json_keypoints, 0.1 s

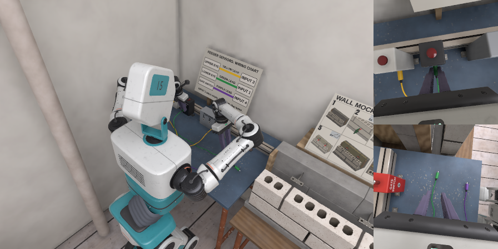R 473 -100 116, -1 -29 -96, -100 3 0, 35. L 606 357 64, 30 0 -95, -1 -100 -1, 13. Base. Camera -391 -615 1130, 55 52 -66, 69 -72 0
{"right": {"points": [474.6, -65.3, 230.3, 500.5, -101.2, 115.5, 446.0, -99.4, 115.6]}, "left": {"points": [569.4, 356.1, 177.9, 605.7, 340.0, 63.4, 605.9, 373.3, 63.6]}, "base": [0.0, 0.0, 0.000]}

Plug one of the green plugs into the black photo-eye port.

{"right": {"points": [473.7, -65.6, 230.7, 499.9, -101.3, 115.9, 445.4, -99.7, 115.9]}, "left": {"points": [566.6, 356.2, 179.1, 602.1, 329.0, 64.5, 602.4, 383.2, 64.6]}}
